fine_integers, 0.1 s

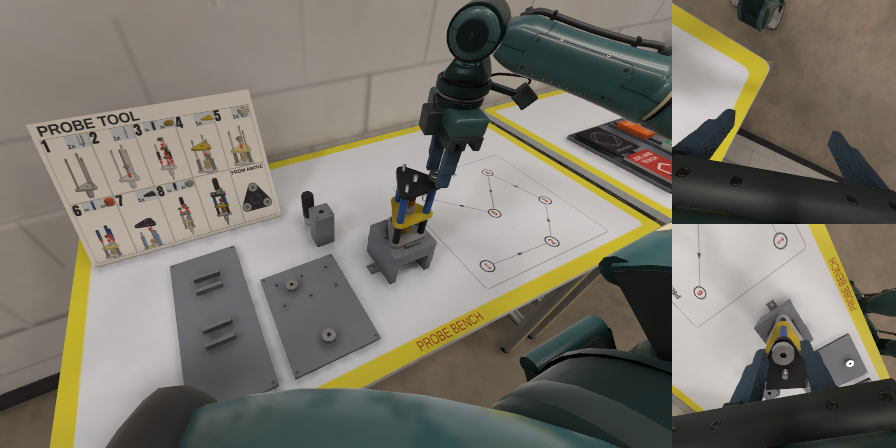R 412 -374 1043, 0 0 -100, -94 35 0, 39. L 278 361 967, 0 -1 -100, -29 96 -1, 110. Base. Head -26 46. Camera 102 -35 1355, 63 -30 -72, -43 -90 0
41184,-37442,104276,17911,-25776,-50,3880,27791,36051,96734,4606,-31072,81,11000,0,0,0,-4498,7978

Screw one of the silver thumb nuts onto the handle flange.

41189,-37455,104273,17896,-25786,-52,3280,27795,36051,96733,4607,-31072,81,11000,0,3,2,-4498,7978
